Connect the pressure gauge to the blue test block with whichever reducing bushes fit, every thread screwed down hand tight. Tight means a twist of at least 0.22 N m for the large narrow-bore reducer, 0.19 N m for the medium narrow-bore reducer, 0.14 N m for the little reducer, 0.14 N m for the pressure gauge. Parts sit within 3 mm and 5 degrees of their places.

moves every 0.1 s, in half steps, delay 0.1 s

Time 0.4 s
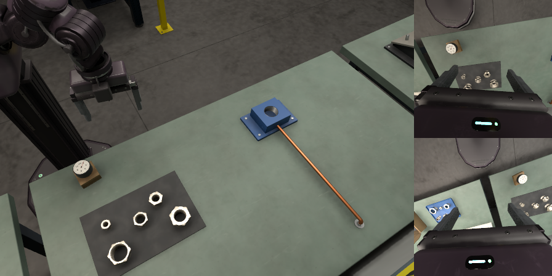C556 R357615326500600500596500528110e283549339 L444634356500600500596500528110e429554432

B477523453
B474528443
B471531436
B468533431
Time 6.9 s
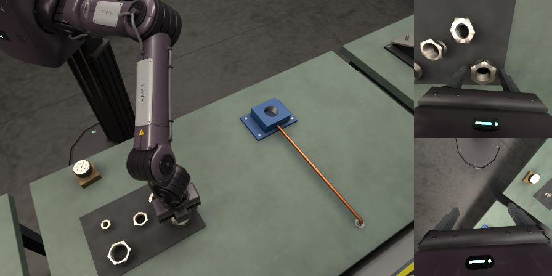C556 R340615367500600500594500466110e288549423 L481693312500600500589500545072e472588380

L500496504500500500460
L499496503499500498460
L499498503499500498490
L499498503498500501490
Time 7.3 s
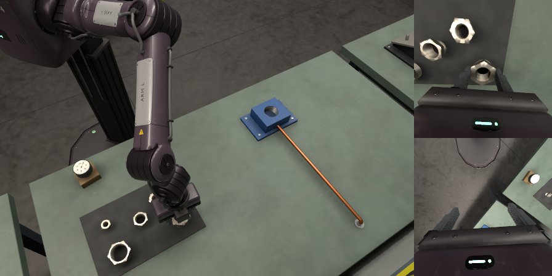C556 R340614367500600500594500466110e288549423 L481693313500600500589499545052e472588380

L499498503498500501490
L499498503500500500500
hold
hold
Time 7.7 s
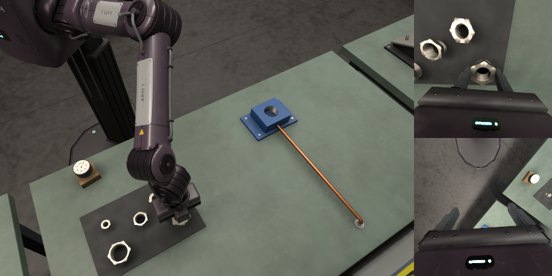C556 R340615367500600500594500466110e288549423 L481693312500600501589500545052e472588380

hold
hold
L499476503e494486500
L500452504e494474507
L504432509500498500500
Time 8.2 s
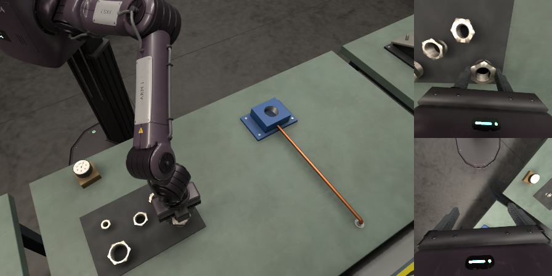C556 R340615367500600500594500466110e288549423 L481692312500600500589500545052e472587380

L513424523500496500500
L530434544499496498500
L547452565500496500500e518476555
L561472579500494500500e517478560
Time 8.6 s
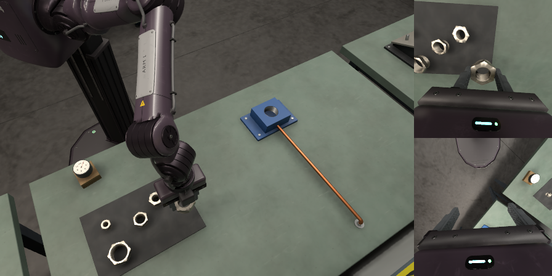C556 R340615367500600500594500466110e288549423 L485677317500600500588500547052e474580388

L566484586e515480559
L567492588500496500500e509480557
L567494588500494500500
L565496588
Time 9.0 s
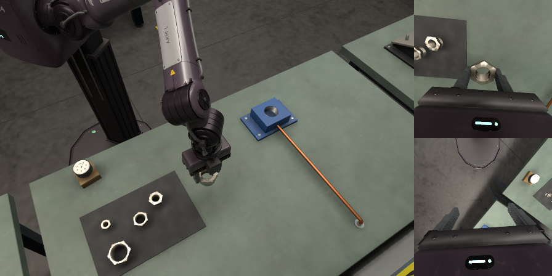C556 R340614367500600500594500466110e288549423 L500674335500600500587500550052e477575403

L566496586502496499500
L566496586502494499500
L567494588
L569494587499496498500
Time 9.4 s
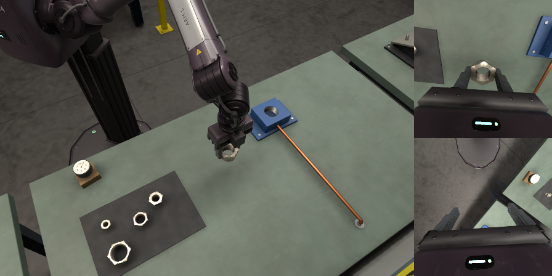C556 R340615367500600500594500466110e288549423 L516674356500600500585500553052e477572414

L568496585499494498500
L567496588e500498515
L567496588500496500500e500500511
L567494588500494500500
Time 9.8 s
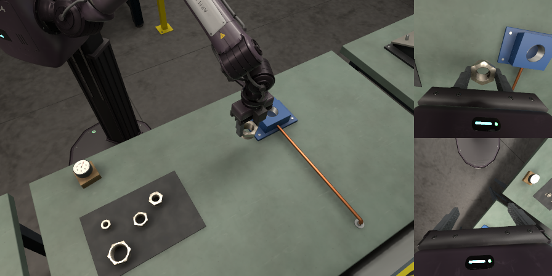C556 R340615367500600500594500466110e288549422 L532674375500600500583500556052e477570420

L566496586
L562500581501496497500
L554504571501496497500
L544508556500496500500
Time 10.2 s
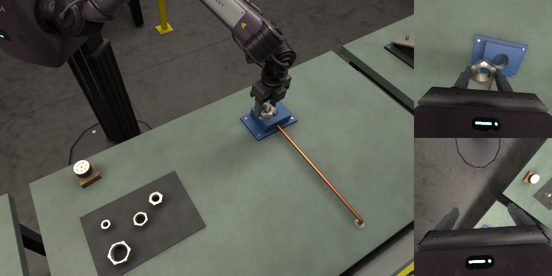C556 R340614367500600500594500466110e288549422 L546674394500600500581500559052e478573423

L528512538
L515512522
L505508513
L500504506
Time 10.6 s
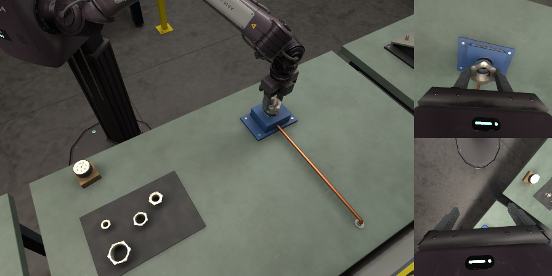C556 R340615367500600500594500466110e288549422 L552677400500600500580500560052e481577423

hold
hold
hold
L499502503
L501508504
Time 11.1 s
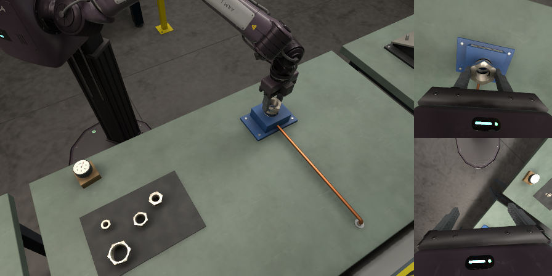C556 R340615367500600500594500466110e288549422 L553678401500600500580500560052e481578423

L501508504
L499508503
L499508503
L497506503
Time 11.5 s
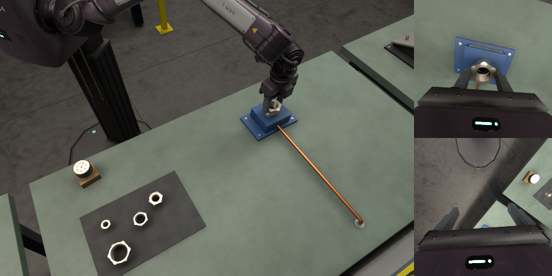C556 R340615367500600500594500466110e288549422 L553681401500600500580500560052e482580423

L497504503
L498504501
L498504501
L499502503
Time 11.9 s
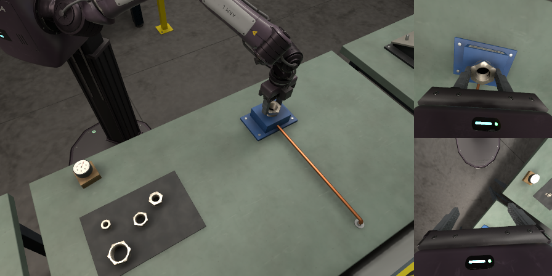C556 R340615367500600500594500466110e288549422 L553683401500600500580500560052e482581423

hold
hold
L499498503499544498500
L499498503500590500500
L499498503500604500500
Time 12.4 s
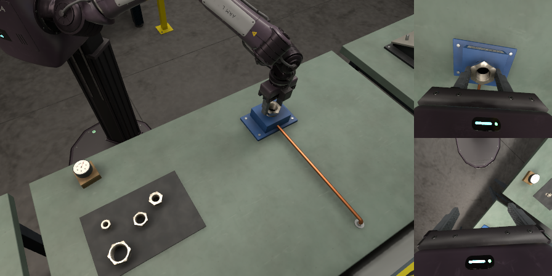C556 R340615367500600500594500466110e288549422 L553683401500600500583500556052e482581422

L499498503500604500500
L499498503500604500500
L499498503500604500500
L499498503500604500500
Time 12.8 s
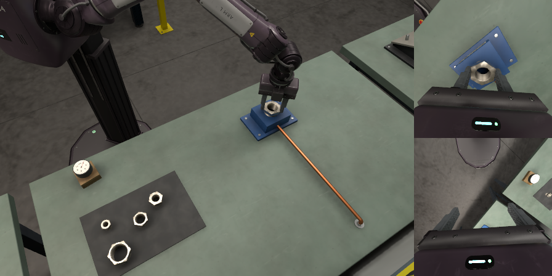C556 R340615367500600500594500466110e288549422 L554684401500600500598500480052e481578418

L499498503500606500500e499502464
L498498501500606500500
L498498501500604500500
L498498501500604500500
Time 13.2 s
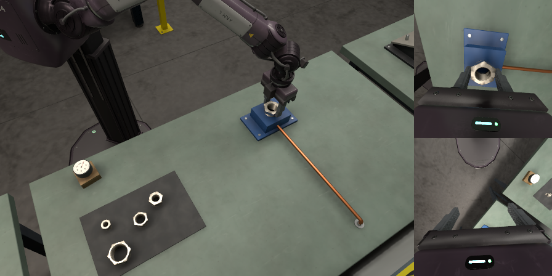C556 R340615367500600500594500466110e288549422 L554684401500600500543500410052e480577411

L498496501500604500500
L498496501500604500500
L498496501500604500500
L498496501502604499500
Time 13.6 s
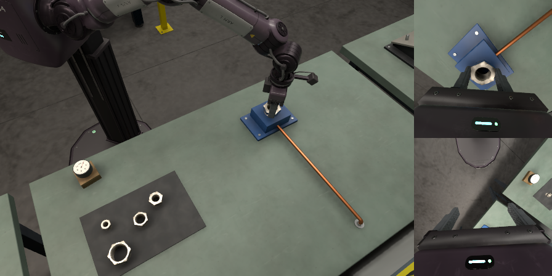C556 R340615367500600500594500466110e288549422 L554684400500600499464500407052e479578406

L498496501502604499500
L496496501502604499500
L497496503502604499500
L497496503502604499500
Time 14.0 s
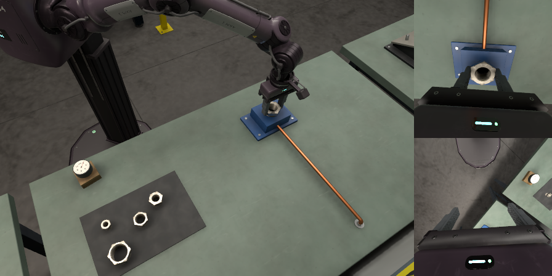C556 R340614367500600500594500466110e288549422 L554684400500600499408500462052e479582400

L497496503502604499500
L497496503502604499500
L497496503502596499500
L499496503502558499500
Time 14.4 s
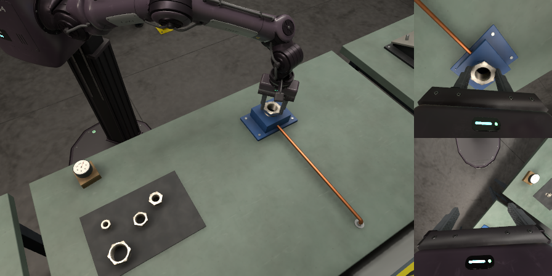C556 R340615367500600500594500466110e288549422 L553684400500600500409500541052e480587396

L499496503502520499500
hold
hold
L499498503500500500516
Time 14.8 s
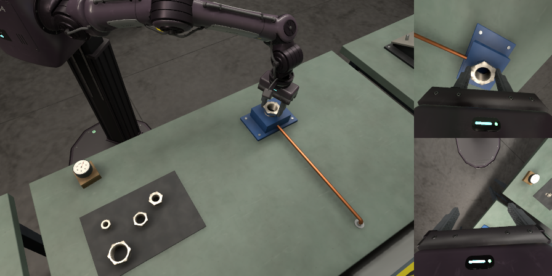C556 R340615367500600500594500466110e288549422 L553684400500600500423500563052e480589395

hold
hold
hold
hold
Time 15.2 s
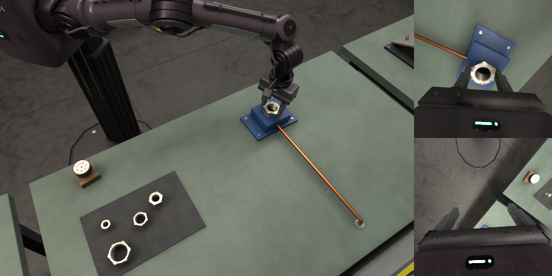C556 R340615367500600500594500466110e288549422 L553684400500600500423500563054e480589395

hold
L497498503500492500500
L497498503499456498500
L499498503499416498500
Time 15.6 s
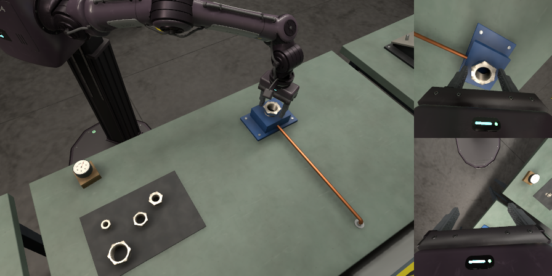C556 R340615367500600500594500466110e288549422 L553684400500600500421500562068e480589395

L499496503500398500500
L499496503500396500500
L499496503500398500500
L499496503500396500500
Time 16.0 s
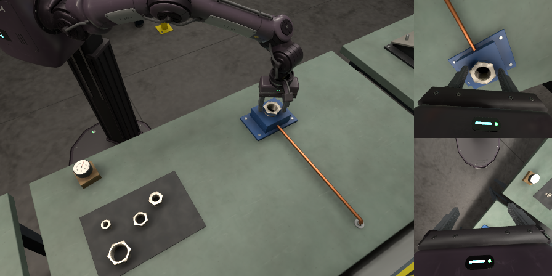C556 R340615367500600500594500466110e288549422 L553684400500600500400500494068e480583399

L497498503500396500500
L499496503499398498500
L499496503499398498500
L499496503500396500500e502494516
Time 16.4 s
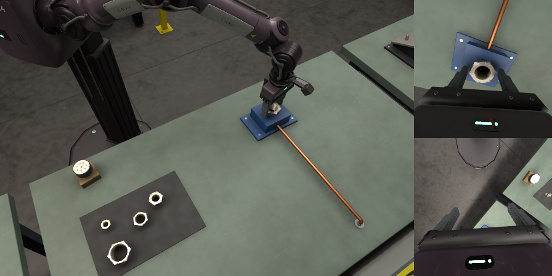C556 R340615367500600500594500466110e288549422 L553683400500600500435500424068e479579404

L499496503500396500500
L499498503500398500500
L499498503500398500500
L499498503500396500500
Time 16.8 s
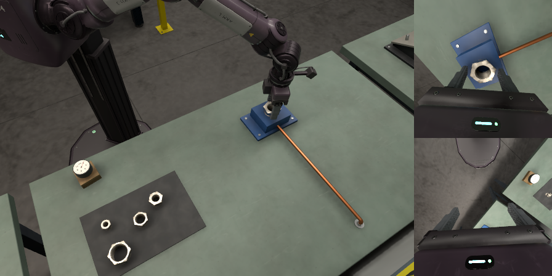C556 R340615367500600500594500466110e288549422 L553683400500600500510500400068e479576409

L499498503500396500500
L499498503500398500500
L499498503502398499500
L499498503500396500500
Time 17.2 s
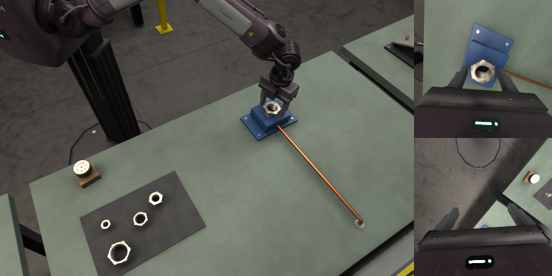C556 R340615367500600500594500466110e288549422 L553683401500600499579500438068e480576415

L499498503500396500500
L499498503500398500500
L499498503500398500500
L499498503500398500500
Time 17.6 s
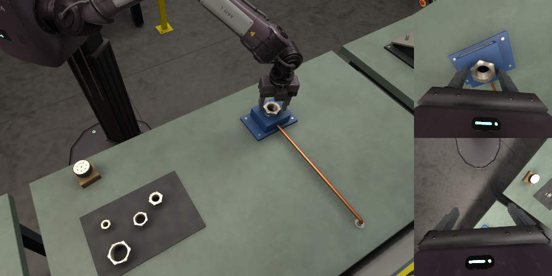C556 R340615367500600500594500466110e288549422 L553683401500600500599500514068e481579420

L498498501500398500500e507520508
L498498501500396500500
L499498503500396500500
L499498503500404500500
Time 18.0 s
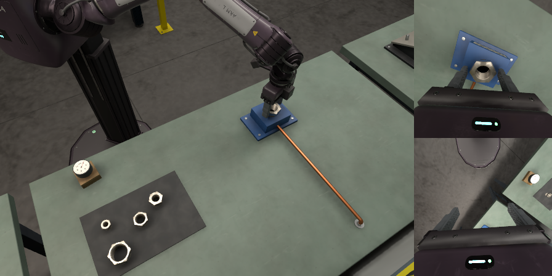C556 R340615367500600500594500466110e288549422 L553683400500600500558500581068e483583424

L497500503500442500500
L497500503500482500500
L499498503
hold
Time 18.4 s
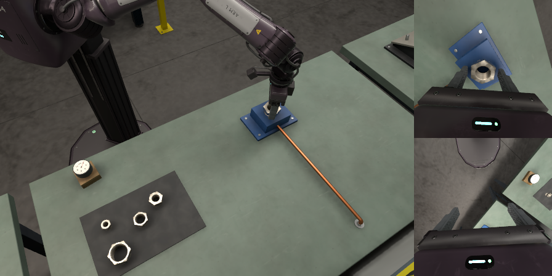C556 R340615367500600500594500466110e288549422 L553683401500600500516500599068e484586426

L498498501500502500460
L499498503500500500460
L499498503500500500460
hold
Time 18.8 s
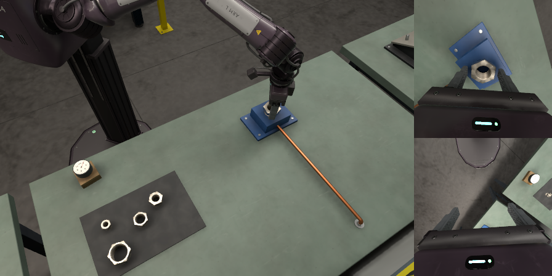C556 R340615367500600500594500466110e288549422 L554683400500600500516500599068e484586426

L497498503500500500460
L497498503498500501460
L499498503498508501490
L499498503500546500490
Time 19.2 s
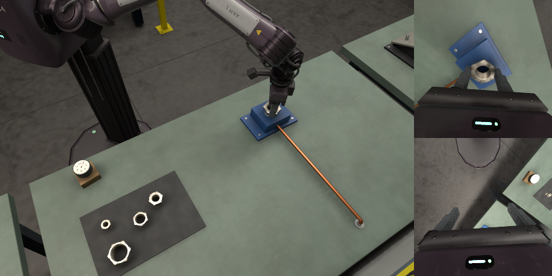C556 R340615367500600500594500466110e288549422 L554683401500600500516500599052e484586426

L499498503500584500490
L499498503498600501500
L499498503500602500500
L499498503500604500500
